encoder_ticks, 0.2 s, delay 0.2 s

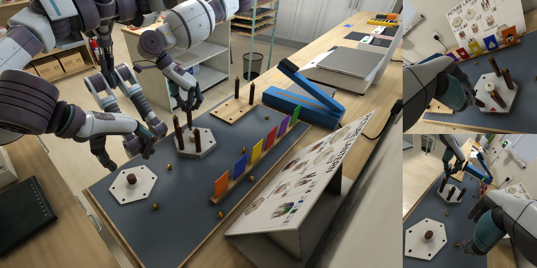R joints 93 57 -52 89 105 -83 -52, 742 -326 214, 0 0 -100, 17 99 0, 62, tips 21 17 153, 30 99 155, 5 99 155. L joints 122 26 -103 124 55 -101 124, 607 -14 142, 1 1 -100, -90 -43 -2, 1, tips 22 -46 153, 30 -59 152, 6 -76 155. Torso joints 427. Base. Camera 1161 -437 610, -57 49 -66, 70 71 -7
3101,2692,1460,3058,3243,1100,1452,62,21,17,153,30,99,155,5,99,155,3431,2340,881,3463,2675,899,3459,1,22,-46,153,30,-59,152,6,-76,155,427,0,0,2048

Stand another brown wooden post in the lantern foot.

3102,2693,1460,3057,3244,1100,1452,62,21,17,153,30,98,155,6,99,154,3451,2312,863,3441,2708,885,3492,0,23,-69,144,29,-47,146,7,-62,149,426,0,0,2048
